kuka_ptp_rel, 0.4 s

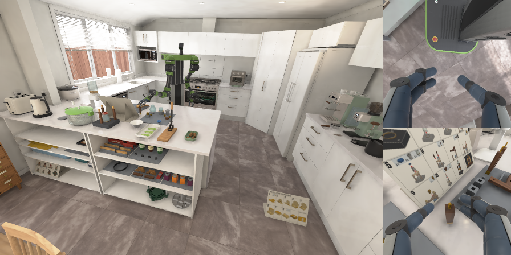R joints 59 12 99 7 -50 104, 347 -799 1027, -14 -81 -57, -99 13 6, 49, tips 0 -34 145, 12 33 147, -12 32 147. L joints -5 -51 116 3 -105 5, 36 218 762, 0 0 -100, -100 0 0, 40, tips 0 29 145, 12 -28 146, -12 -28 146. Torso joints 688. Base. Camera 2284 -1410 1675, -72 54 -44, 58 82 4

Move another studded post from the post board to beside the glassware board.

R: PTP_REL {A1 4.64, A2 4.92, A3 -2.21, A4 -6.34, A5 -1.92, A6 7.16}
R: GRIP(50.4)
L: PTP_REL {A1 -0.27, A2 -0.02, A3 0.02, A4 0.17, A5 0.01, A6 0.26}
L: GRIP(39.9)
